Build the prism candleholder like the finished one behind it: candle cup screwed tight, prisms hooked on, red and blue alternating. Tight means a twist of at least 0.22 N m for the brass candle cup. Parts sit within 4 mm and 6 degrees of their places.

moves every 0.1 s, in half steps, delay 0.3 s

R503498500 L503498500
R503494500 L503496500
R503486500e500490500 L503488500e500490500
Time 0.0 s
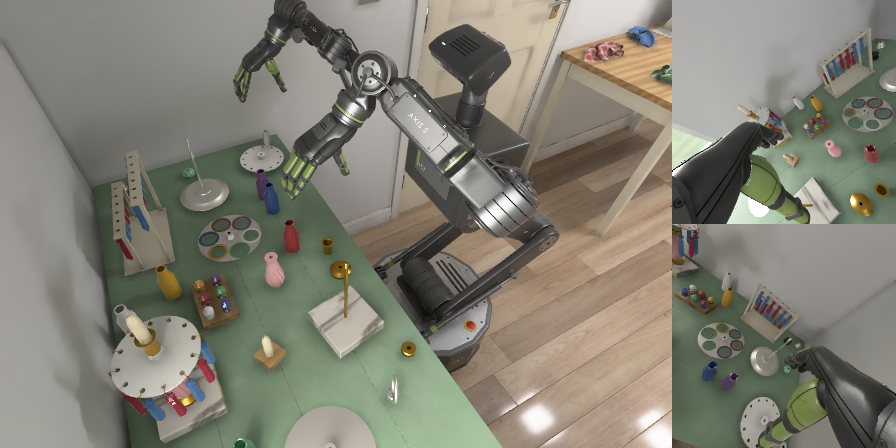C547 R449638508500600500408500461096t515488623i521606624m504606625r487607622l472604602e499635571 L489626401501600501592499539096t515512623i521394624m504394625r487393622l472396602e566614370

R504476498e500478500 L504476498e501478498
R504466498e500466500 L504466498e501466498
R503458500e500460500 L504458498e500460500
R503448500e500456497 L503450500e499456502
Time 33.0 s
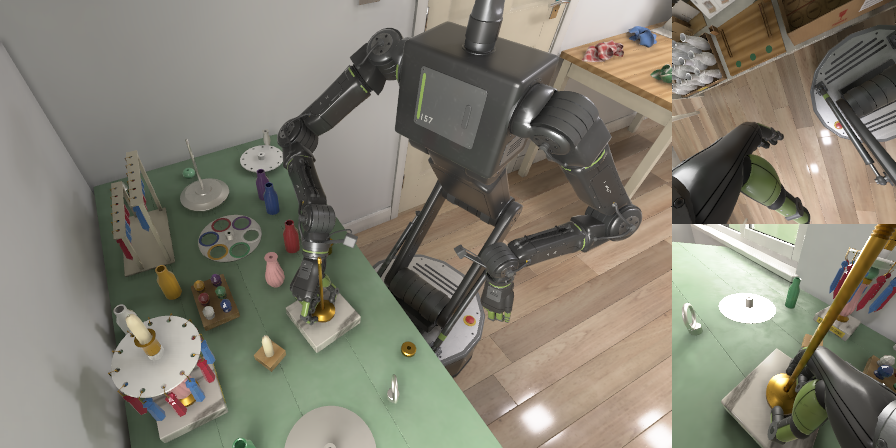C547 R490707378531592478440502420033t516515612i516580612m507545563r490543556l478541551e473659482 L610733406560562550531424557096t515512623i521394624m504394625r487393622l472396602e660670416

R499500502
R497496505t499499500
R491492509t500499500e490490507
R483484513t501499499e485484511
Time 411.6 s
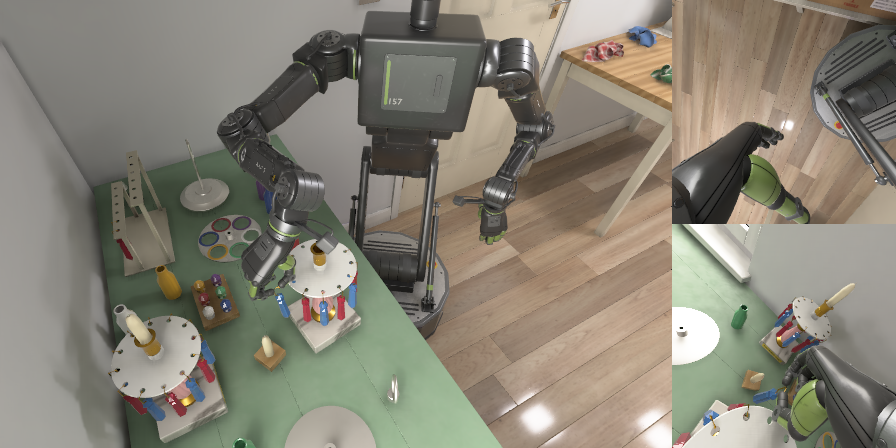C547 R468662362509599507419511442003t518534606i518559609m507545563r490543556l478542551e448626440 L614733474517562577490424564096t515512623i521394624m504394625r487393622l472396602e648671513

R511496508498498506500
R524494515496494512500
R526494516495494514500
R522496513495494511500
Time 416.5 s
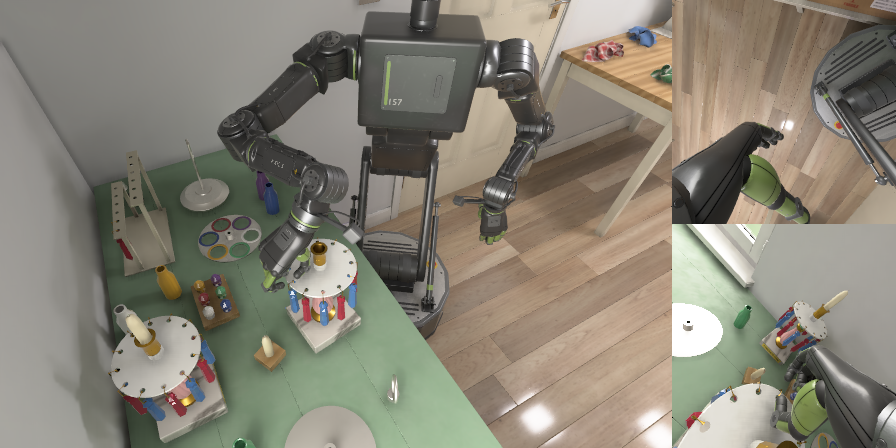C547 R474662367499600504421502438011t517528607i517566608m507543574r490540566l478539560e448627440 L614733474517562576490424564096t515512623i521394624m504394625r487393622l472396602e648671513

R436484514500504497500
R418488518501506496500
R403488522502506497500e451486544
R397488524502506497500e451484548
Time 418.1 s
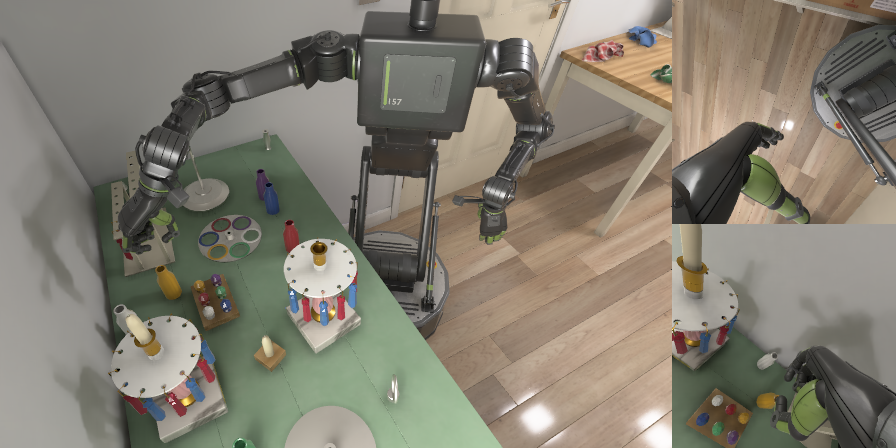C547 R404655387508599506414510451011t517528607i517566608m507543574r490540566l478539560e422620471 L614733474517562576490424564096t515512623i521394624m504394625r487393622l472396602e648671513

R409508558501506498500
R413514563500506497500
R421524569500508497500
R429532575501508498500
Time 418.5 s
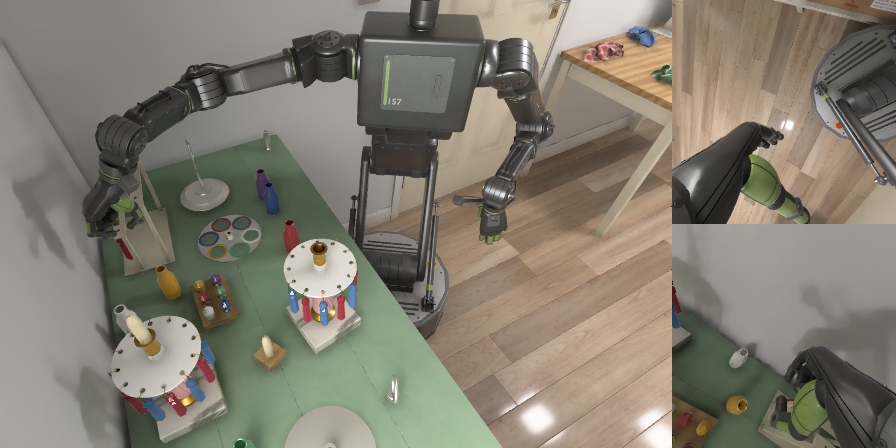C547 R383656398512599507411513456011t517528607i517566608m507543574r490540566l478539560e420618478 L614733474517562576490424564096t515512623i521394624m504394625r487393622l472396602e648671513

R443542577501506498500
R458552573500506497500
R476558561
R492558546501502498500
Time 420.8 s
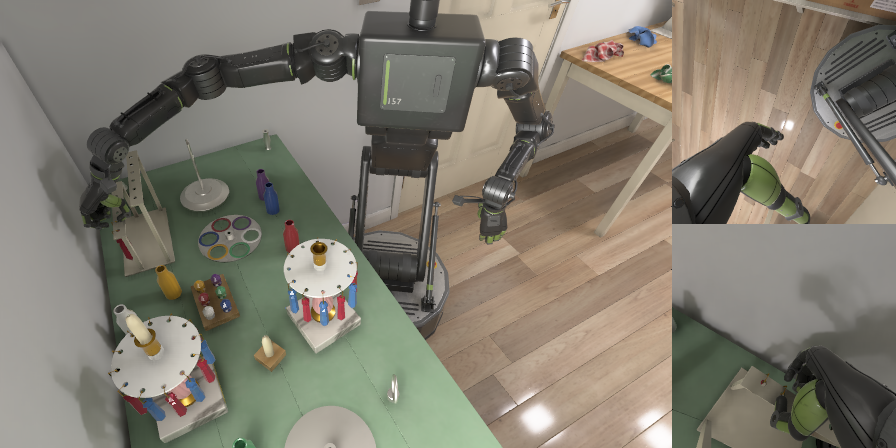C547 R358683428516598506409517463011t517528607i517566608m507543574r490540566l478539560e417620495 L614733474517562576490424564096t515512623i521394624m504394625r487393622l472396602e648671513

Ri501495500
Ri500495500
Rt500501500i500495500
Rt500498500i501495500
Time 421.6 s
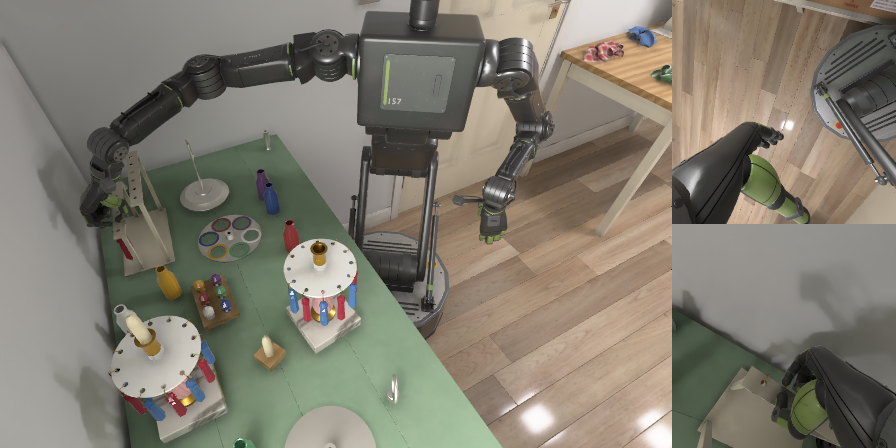C547 R358682428516598506408517464003t518532607i518558609m507543574r490540566l478539560e417620495 L614733474517562576490424564096t515512623i521394624m504394625r487393622l472396602e648671513

Rt500504498i501494497m500500497r500500497
Rm500500497r500500497l501500497
Rm500500497l500500498
R503496500m500500497r500500497l500500498
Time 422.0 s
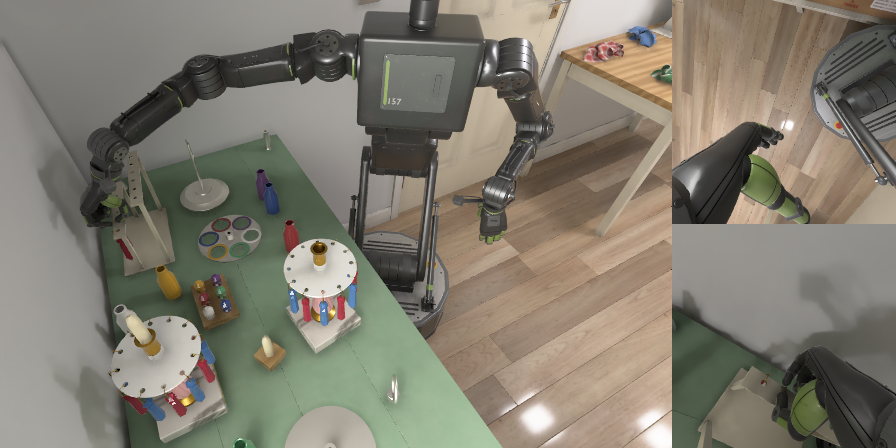C547 R358682428516598506408518464003t518533606i518559608m507543571r490540564l479539557e417620495 L614733474517562576490424564096t515512623i521394624m504394625r487393622l472396602e648671513

R503494500m500500497r500501497l500500498
R501490498
R501490498i501494497m500500497r500501497l500501498
R503492500
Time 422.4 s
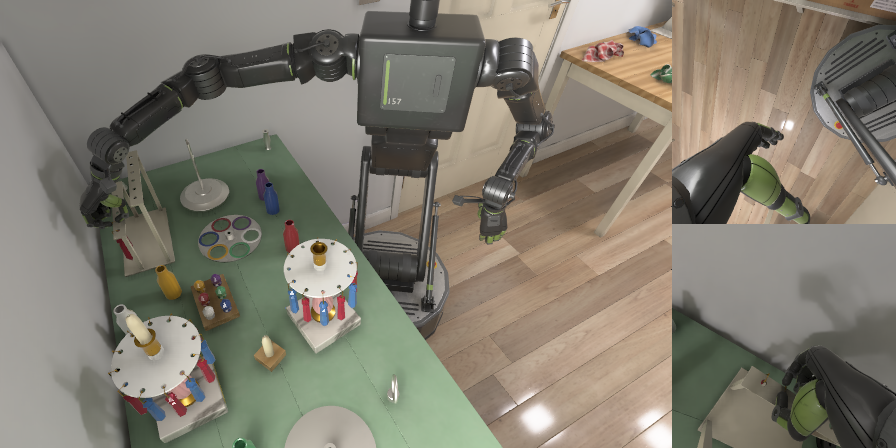C547 R358682428516598506408518464003t518533606i518559608m507543568r490540561l479540555e417620495 L614733474517562576490424564096t515512623i521394624m504394625r487393622l472396602e648671513

R503496500
Rm500501498r500501499l500501499
hold
hold
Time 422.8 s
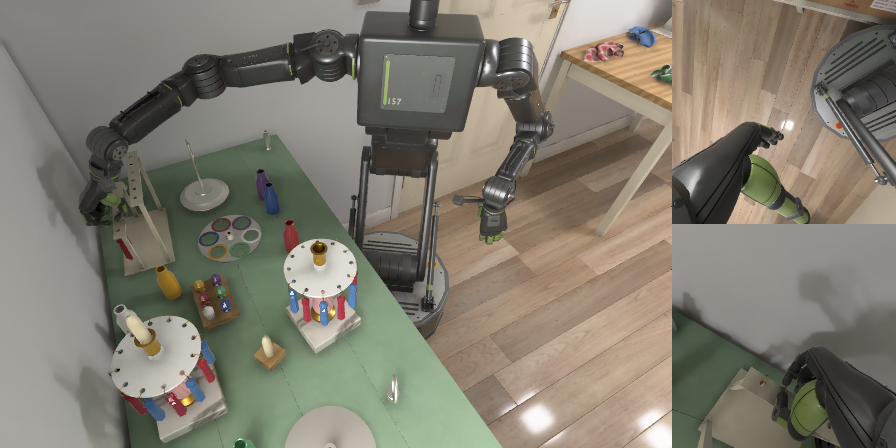C547 R358681428516598506408518464003t518533606i518559608m507544564r490541557l478540552e417620495 L614733474517562576490424564096t515512623i521394624m504394625r487393622l472396602e648671513

Rm500501500r499501499
R504496498
hold
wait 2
R503490500
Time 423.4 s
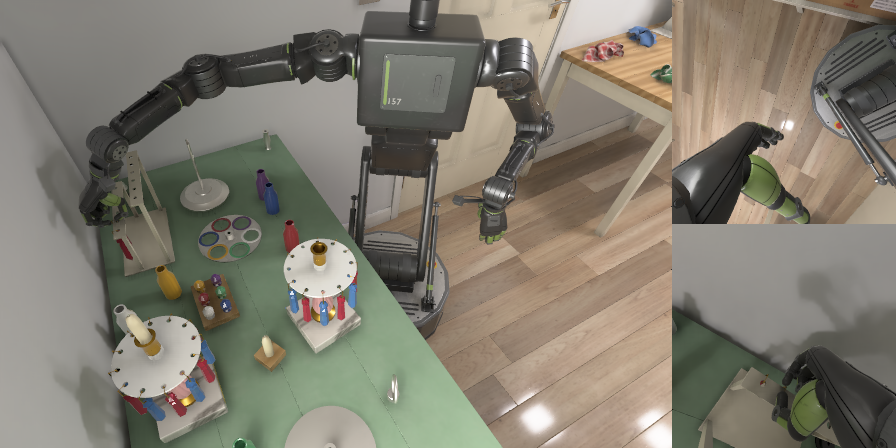C547 R358681427516598506408518464004t518533606i518559608m507545563r490542556l478541551e417620495 L614733474517562576490424564096t515512623i521394624m504394625r487393622l472396602e648671513

R501484498
R497484498
R492488494
R486492492
R481494492
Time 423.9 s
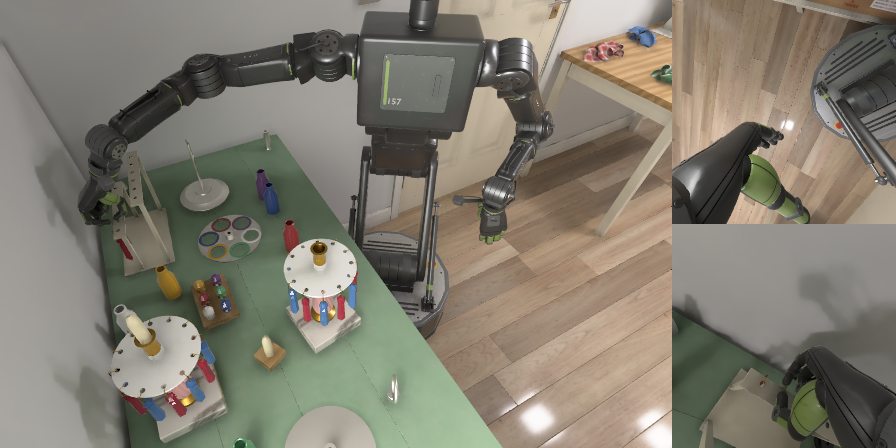C547 R358680427516598506408518464004t518533606i518559608m507545563r489542556l478541551e417619495 L614733474517562576490424564096t515512623i521394624m504394625r487393622l472396602e648671513

R483484493
R487472493
R493458495
R500446497
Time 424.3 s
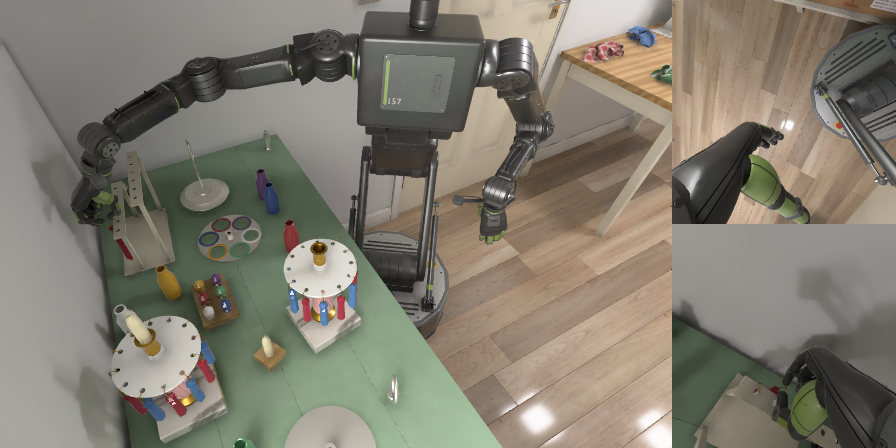C547 R355678426517598506408518464004t518533606i518559608m507545563r489542556l478541551e417621491 L614733474517562576490424564096t515512623i521394624m504394625r487393622l472396602e648671513

R502434501
R502424501
R503420500
R507416497e500472493
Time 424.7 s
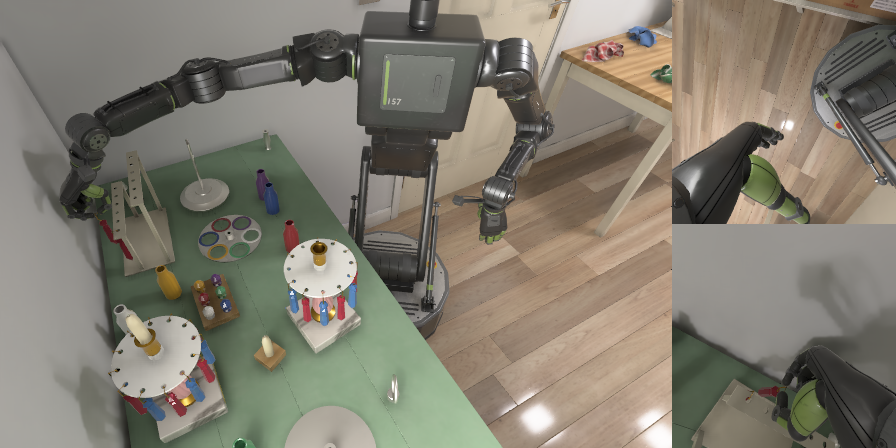C547 R353670425517598506408518464004t518533606i518559608m507545563r489542556l478541551e417619488 L614733474517562576490424564096t515512623i521394624m504394625r487393622l472396602e648671513

R518412496500502503500
R529408494500504503500
R547412492499508502500
R566416490499510502500
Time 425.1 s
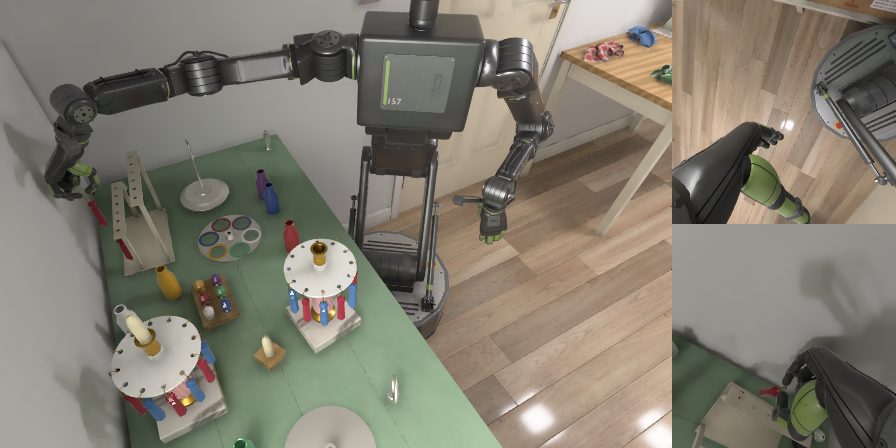C547 R353654425517598506408518464004t518533606i518559608m507545563r489542556l478541551e417614487 L614733474517562576490424564096t515512623i521394624m504394625r487393622l472396602e648671513

R580426488500510503500
R589436485500510503500
R598448484499510502500
R602460482499510502500
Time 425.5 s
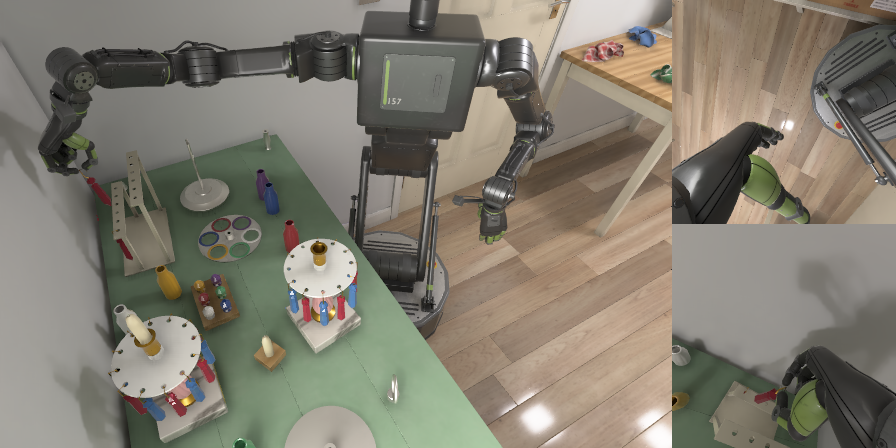C547 R362635424515599504406515469003t518533606i518558608m507545563r489542556l478541551e417610489 L614733474517562576490424564096t515512623i521394624m504394625r487393622l472396602e648671513

R606472480502510501500
R608480476502510501500e506498477
R605490474500508500500e506486477
R599498472500508500500e506468485
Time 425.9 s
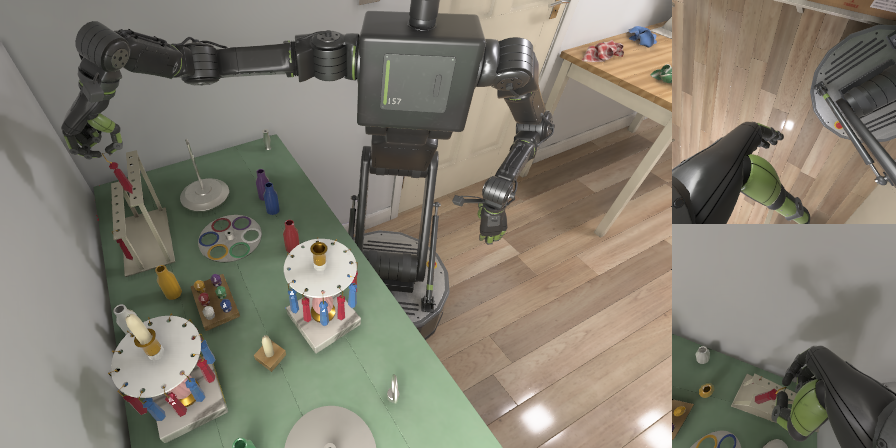C547 R383623420512599502404513476003t518533606i518558608m507545563r489542556l478541551e417609489 L614733474517562576490424564096t515512623i521394624m504394625r487393622l472396602e648671513

R598506469500506500500e507456483
R601514469500506500500e510458475
R600522466500506500500e515466462
R599528460500506500500e519476450
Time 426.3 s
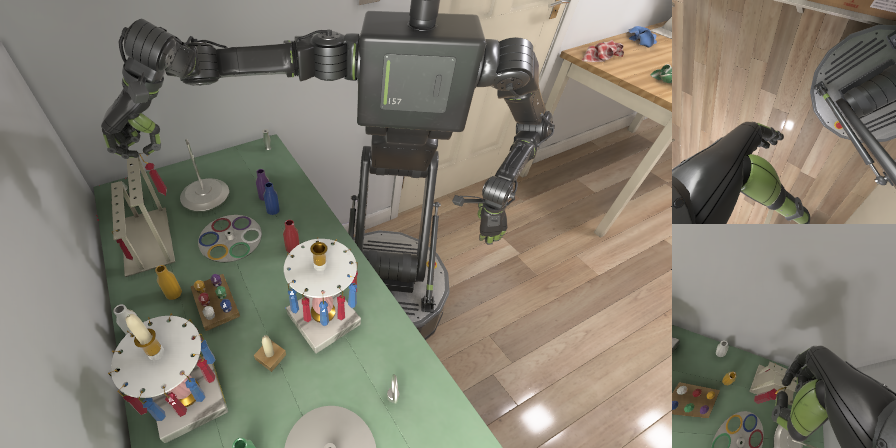C547 R404621415511599502402511483003t518533606i518558608m507545563r489542556l478541551e418606485 L614733474517562576490424564096t515512623i521394624m504394625r487393622l472396602e648671513

R596536455500504500500t499503498i501494497r500501500e523478443
R590544453500504500500e528472444
R584548452500504500500e535464441
R579552448500502500500e541466436
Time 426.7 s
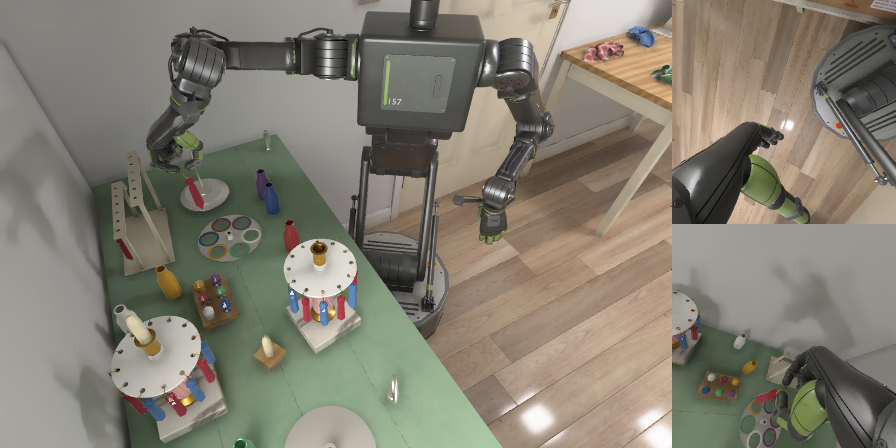C547 R426626407510599501401511487003t518533606i518558608m507545563r489542556l478541551e421599477 L614733474517562576490424564096t515512623i521394624m504394625r487393622l472396602e648671513

R571558445500502500500e544478435
R564564445
R557566445
R550564444
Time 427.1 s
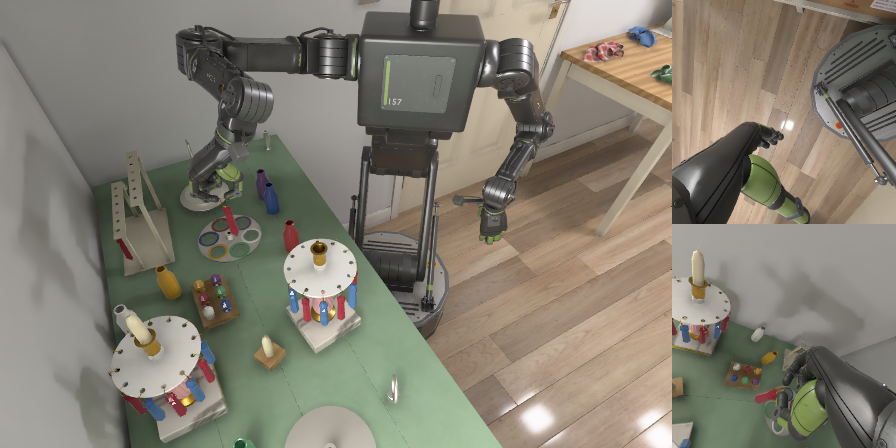C547 R445637395510599501401510490003t518533606i518558608m507545563r490543556l478541551e428592464 L614733474517562576490424564096t515512623i521394624m504394625r487393622l472396602e648671513

R540558450
R532550459497498500500
R526540470
R524530480
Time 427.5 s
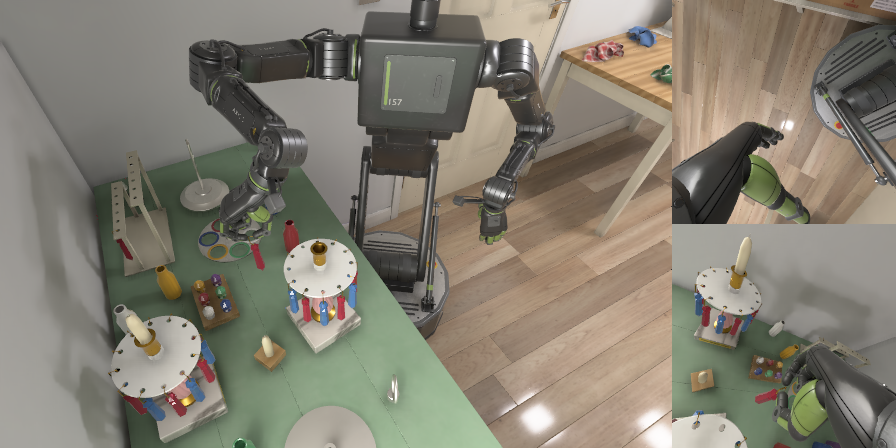C547 R457652383510599502401510491003t518533606i518558608m507545563r490543556l478541551e438594449 L614733474517562576490424564096t515512623i521394624m504394625r487393622l472396602e648671513

R517516490
R507504497
hold
hold
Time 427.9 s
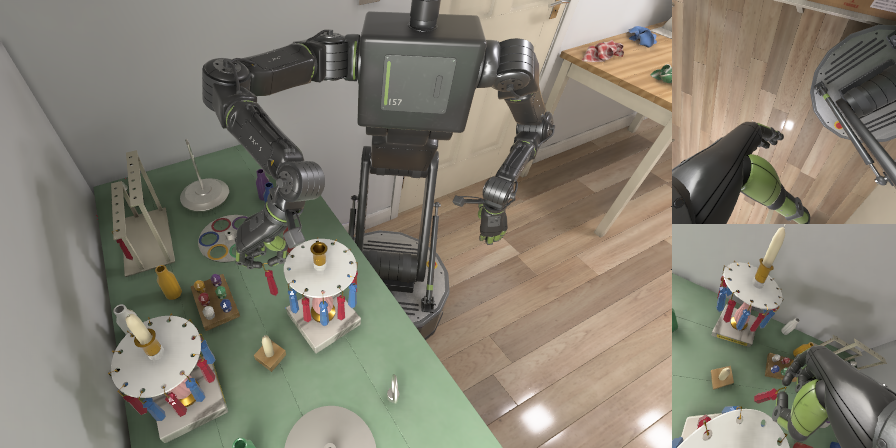C547 R463661375510599501401510490003t518533606i518558608m507545563r490543556l478541551e444599441 L614733474517562576490424564096t515512623i521394624m504394625r487393622l472396602e648671513

hold
hold
hold
R498498503
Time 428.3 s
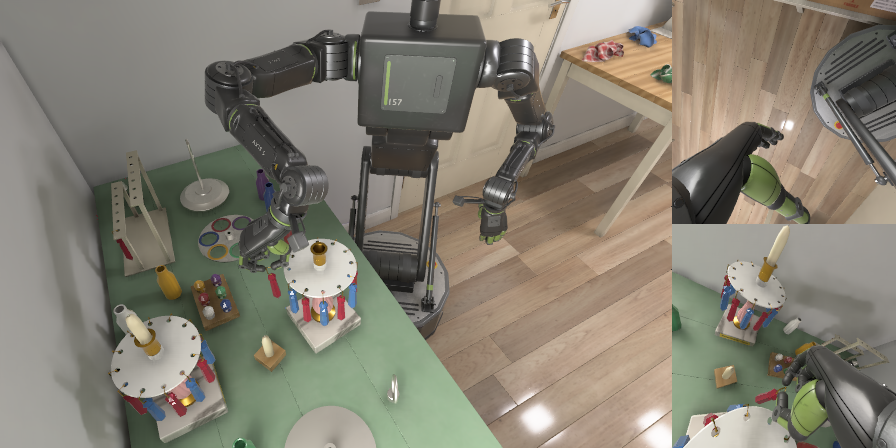C547 R464662375510599501401510490003t518533606i518558608m507545563r490543556l478541551e445600441 L614733474517562576490424564096t515512623i521394624m504394625r487393622l472396602e648671513

hold
hold
hold
R515496503499500504500e510494493
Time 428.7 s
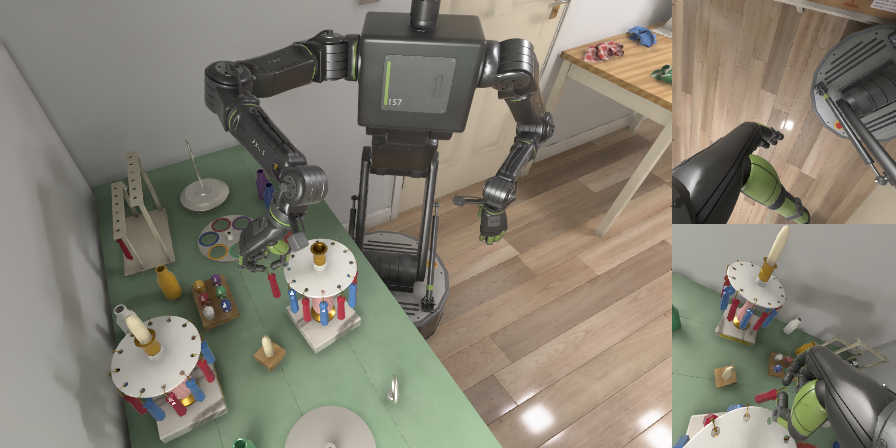C547 R464662375510599501401510490003t518533606i518558608m507545563r490543556l478541551e445600441 L614733474517562577490424564096t515512623i521394624m504394625r487393622l472396602e648671513

R529496504499502509500e520492485
R534496504499502509500e523490485
R527498504500500507500e518496488
R519498504500500503500
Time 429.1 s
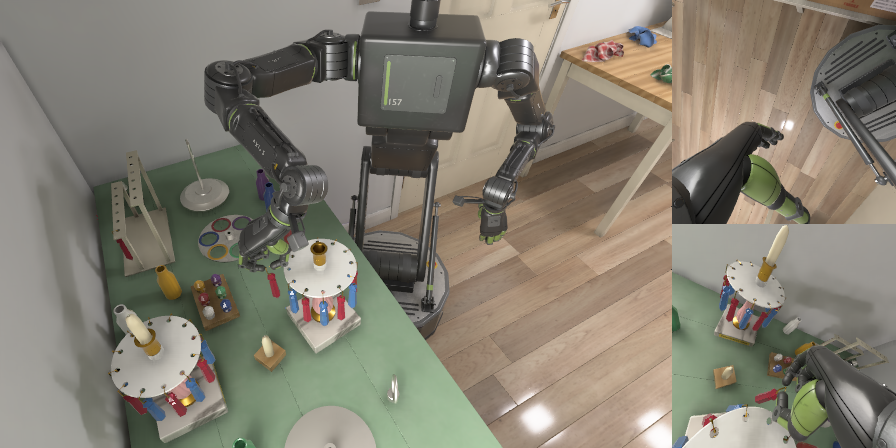C547 R465662375509600501401509490003t518533606i518558608m507545563r490543556l478541551e446599441 L614733474517562576490424564096t515512623i521394624m504394625r487393622l472396602e648671513

R512498504
R508500503
R506500502
R503502502
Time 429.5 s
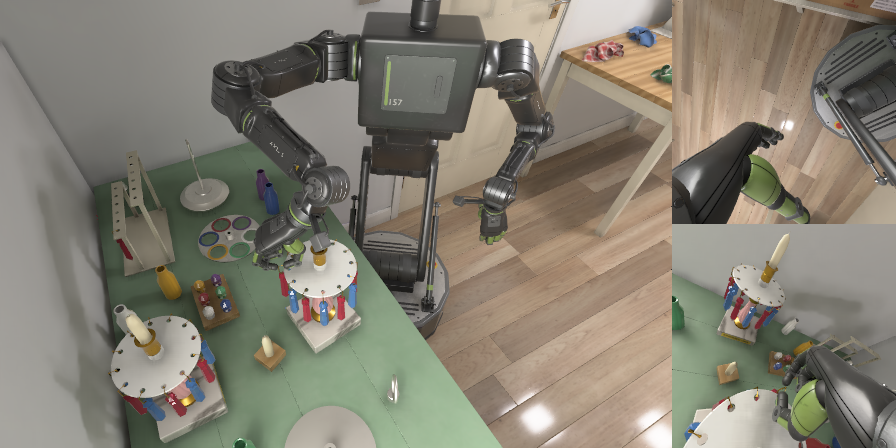C547 R471662375504600500401504490003t518533606i518558608m507545563r490543556l478541551e450598438 L614733474517562576490424564096t515512623i521394624m504394625r487393622l472396602e648672513

R500504503
R500506503
R500506503
R500506503
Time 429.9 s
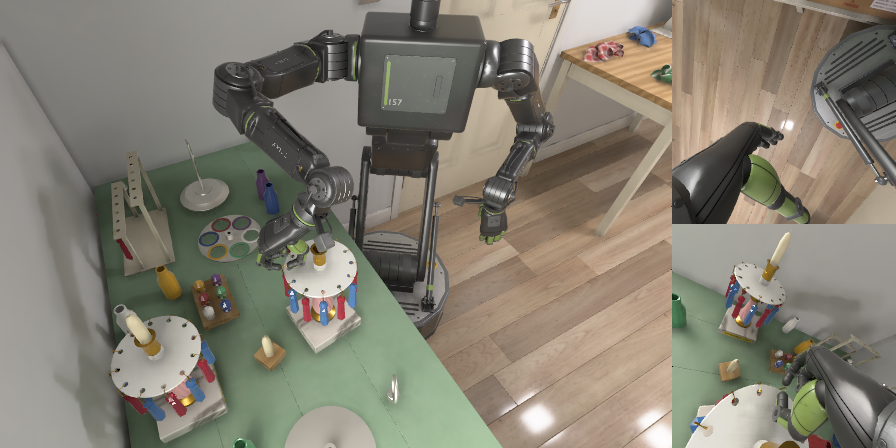C547 R472663375504600500401504491003t518533606i518558608m507545563r490543556l478541551e450599437 L614733474517562576490424564096t515512623i521394624m504394625r487393622l472396602e648671513

R499504502
R499504502
hold
hold
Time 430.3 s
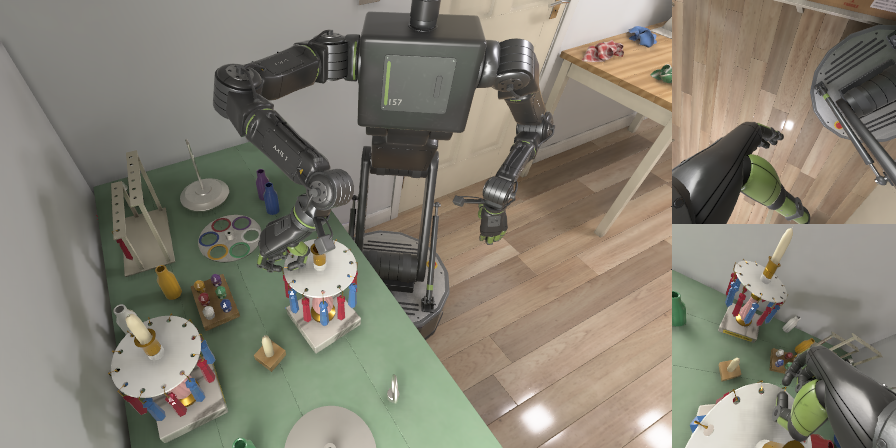C547 R472664376504600500401504491003t518533606i518558608m507545563r490543556l478541551e450600437 L614733474517562577490424564096t515512623i521394624m504394625r487393622l472396602e648671513

hold
Rt500502499i501497499
Rt500500499i500499500
Rt500498500i500502500
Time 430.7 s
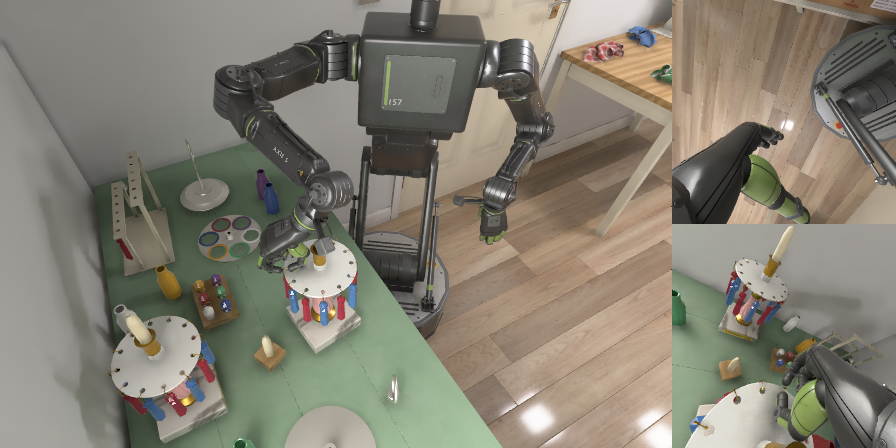C547 R472665376504600500401504491003t518533606i518558608m507545563r490543556l478541551e450600437 L614733474517562576490424564096t515512623i521394624m504394625r487393622l472396602e648671513

Rt500495502i499505500
Rt500494501i499508499m500499503r500499502l500500501
Rt500496501m500499507r500500504l500499504
R500500503t500498499m500498507r500499504l500499503
